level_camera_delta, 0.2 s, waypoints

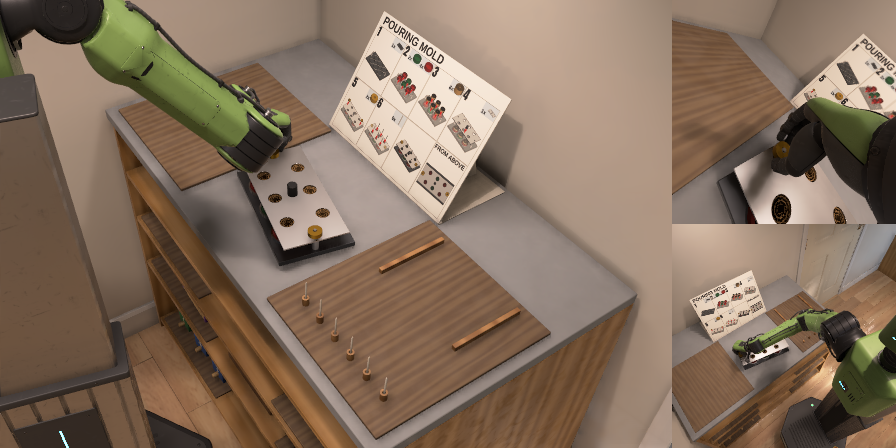R -130 1056 1333, 6 100 4, 57 -7 82, 28, tips 15 24 124, 24 67 125, 6 66 125, -10 40 66. Base. Camera 1120, 1 69 72, 100 -1 0

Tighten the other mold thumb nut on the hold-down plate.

R502501501498533504488t501514497i499496499m500495497r500500499 B500500500
